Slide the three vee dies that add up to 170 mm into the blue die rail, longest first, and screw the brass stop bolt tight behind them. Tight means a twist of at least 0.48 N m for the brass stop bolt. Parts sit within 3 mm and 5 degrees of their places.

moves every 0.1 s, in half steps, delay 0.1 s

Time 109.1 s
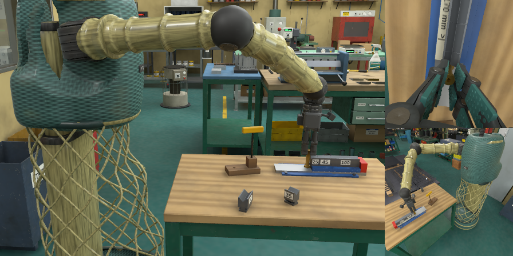C517 R607623574500600500472500404013e526512502

R500500500500576500500
R500500502500574500500
R498500502500574500500
R498500502500576500500
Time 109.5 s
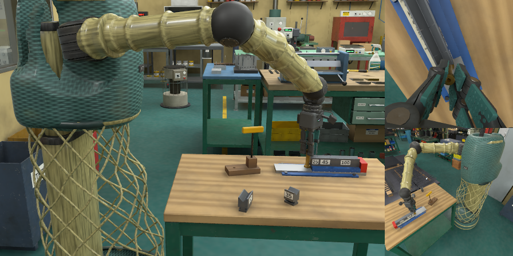C517 R607623574500600500425500434013e526509504

R500500500500574500500
R500500500500574500500
R500500502500574500500
R498500502500576500500
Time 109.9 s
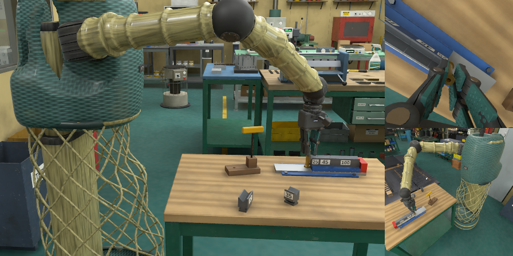C517 R607623574500600500401500483013e527506506

R498500500500562500500
R500500500500532500500
hold
hold
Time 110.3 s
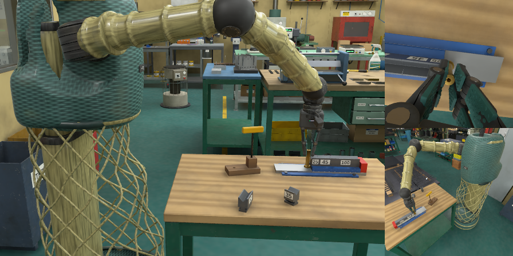C517 R607623574500600500403500525013e527504507

R500500500500500500514
R500500500500500500509
hold
hold
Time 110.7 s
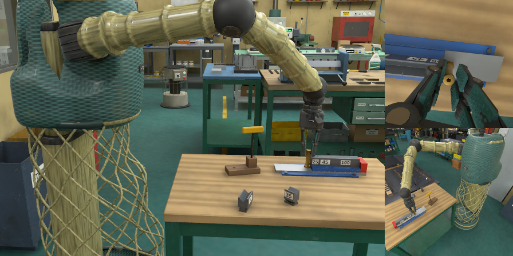C517 R607623574500600500403500525022e527504507

hold
R500498502500482500500
R500498502500446500500
R500500500500420500500
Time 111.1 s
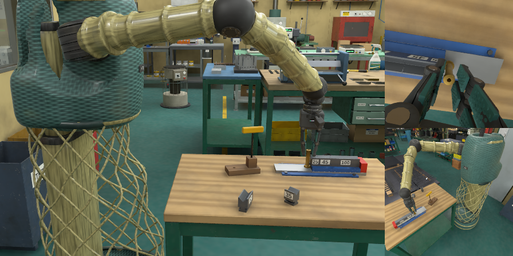C517 R607623574500600500401500515022e527504507

R498502498500410500500
R498500500500408500500
R500500500500406500500
R500500502500406500500
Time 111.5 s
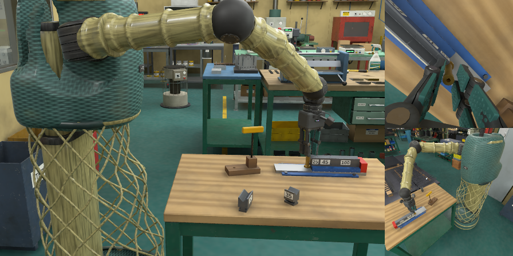C517 R606623574500600500413500451022e527507505

R500500502500408500500
R498500500500408500500
R500500500500408500500
R500500500500406498500
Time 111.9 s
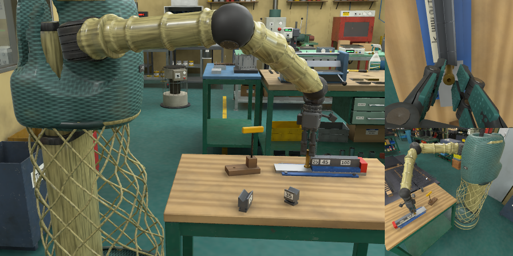C517 R606623574500600500465500406022e526511503

R500500500500408500500
R498500500500408500500
R500500500500408500500
R500498502500406500500
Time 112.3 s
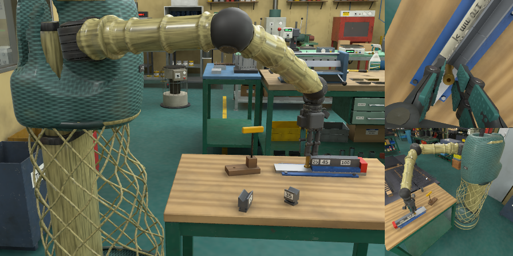C517 R606623574500600500532500405022e526514502

R500498502500406500500
R498500500500408500500
R498500500500408500500
R500500502500418500500
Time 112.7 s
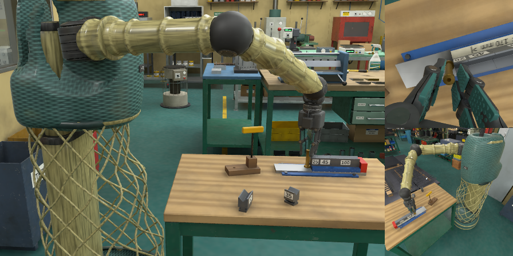C517 R606623574500600500585500448022e525516500

R500500502500454500500
R500500500500486500500
hold
hold
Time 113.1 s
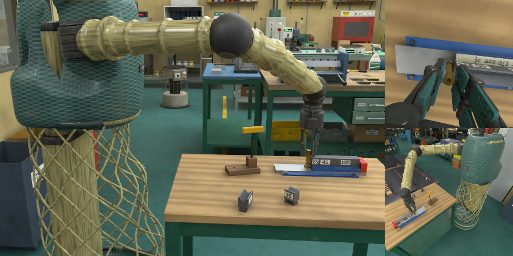C517 R607623574500600500597500475022e525517500

hold
R500500502500500500478
hold
hold
hold
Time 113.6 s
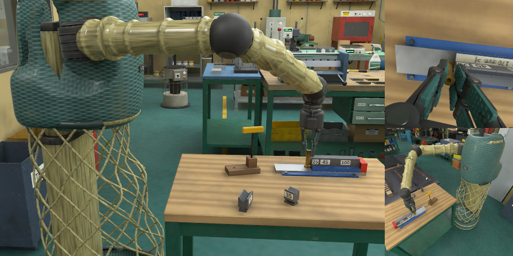C517 R607623574500600500597500475014e525517500

hold
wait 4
R500498500500510500500
R500498500500540500500
R500498500500568500500
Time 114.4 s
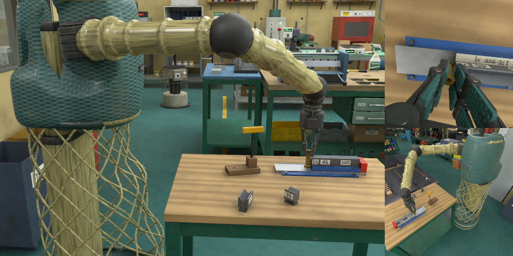C517 R607623574500600500596500472013e525517500

R500498500500578500500
R500498500500580500500
R500498500500580500500
R498498500500580500500
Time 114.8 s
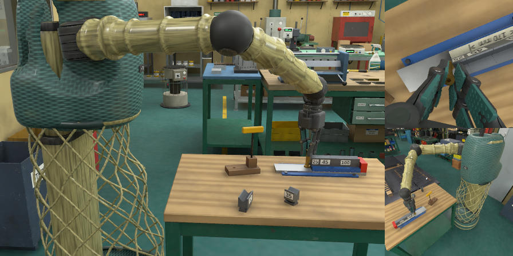C517 R607623574500600500568500427013e525515501

R498498500500580500500
R500498500500580500500
R498498502500580500500
R498498502500580500500
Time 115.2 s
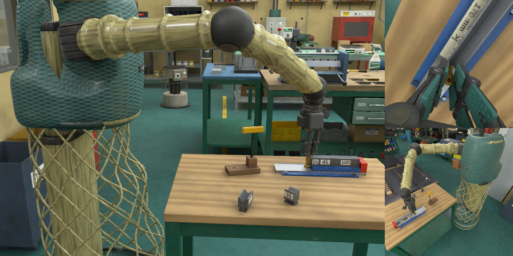C517 R607623574500600500515500401013e526512502

R500498500500580500500
R498498500500580500500
R498498500500580500500
R500498502500580500500
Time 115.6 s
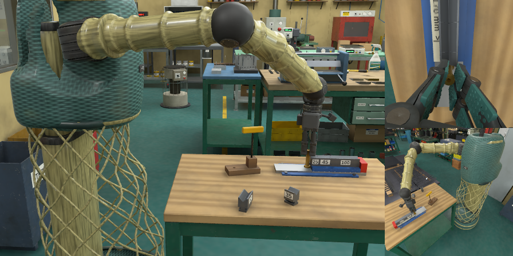C517 R607623574500600500457500410013e526510504

R500498502500580500500
R500498502500580500500
R500498502500580500500
R498498502500580500500
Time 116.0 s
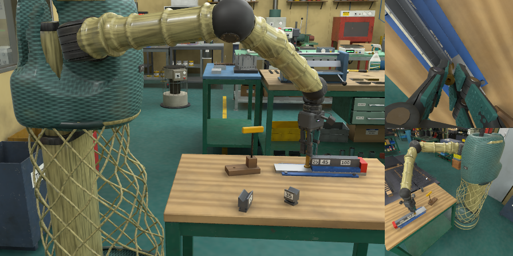C517 R607623574500600500413500450013e527507506

R498498502500580500500
R500498502500582500500
R500498502500570500500
R500498502500540500500
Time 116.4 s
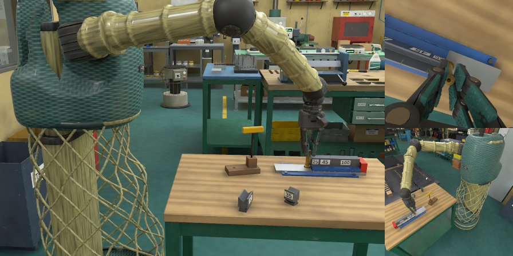C517 R607623574500600500400500508013e527503508

hold
hold
R500500500500500500514
R500500500500500500509
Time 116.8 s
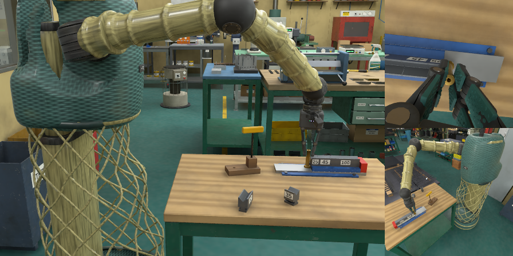C517 R607623574500600500403500525013e528502509

hold
hold
hold
hold
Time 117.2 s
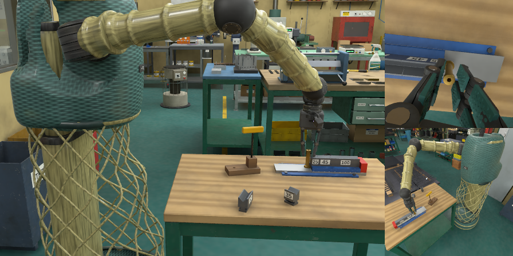C517 R607623574500600500403500525022e528502509

hold
R498498502500472500500
R498498500500434500500
R500500500500414500500
R500500500500408500500
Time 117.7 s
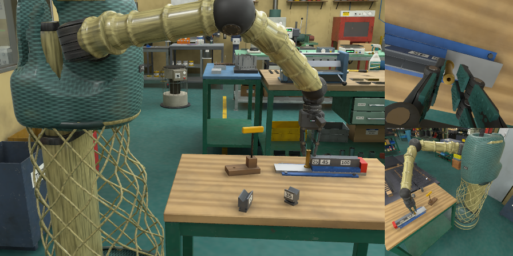C517 R606623574500600500400500503022e527503508

R500500502500408500500
R500500500500408500500
R500500500500406500500
R500500500500408500500
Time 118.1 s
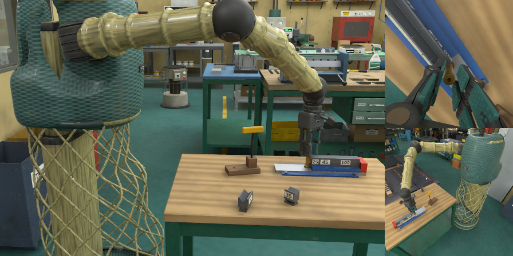C517 R607623574500600500421500439022e527507505

R500500500500408500500
R500500500500406500500
R498500502500406500500
R498498500500408498500
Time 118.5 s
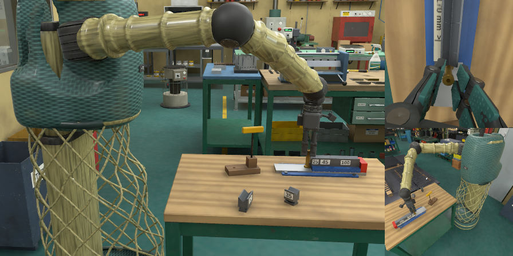C517 R607623574500600500478500402022e526511503

R498500500500408500500
R500500500500408500500
R500500500500408500500
R500500500500408500500
